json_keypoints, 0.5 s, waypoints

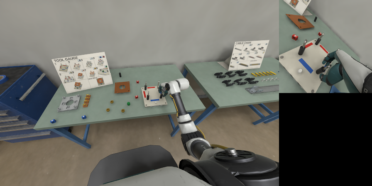R 529 -309 921, 3 5 -100, 98 18 4, 33, tips 15 22 124, 25 69 125, 7 70 125, -10 41 58, -22 41 53. Base. Head -12 48. Camera 73 -21 1502, 65 -14 -75, -21 -98 0
{"arm": {"points": [525.5, -315.0, 1041.0, 503.0, -313.8, 920.3, 554.6, -304.2, 922.1], "thumb": [14.8, 22.0, 124.0], "index": [24.9, 69.2, 125.0], "middle": [6.7, 69.9, 124.6], "ring": [-9.8, 41.3, 58.4], "little": [-22.2, 41.0, 53.2]}, "base": [0.0, 0.0, 0.000], "head": [-0.210, 0.838]}

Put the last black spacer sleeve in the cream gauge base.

{"arm": {"points": [528.5, -308.3, 1113.2, 498.9, -313.7, 993.2, 558.1, -302.8, 993.2], "thumb": [14.8, 19.2, 123.9], "index": [24.0, 74.4, 124.9], "middle": [6.6, 74.8, 125.5], "ring": [-9.8, 40.4, 65.2], "little": [-21.6, 39.5, 58.6]}, "base": [-0.1, 0.0, -0.001]}
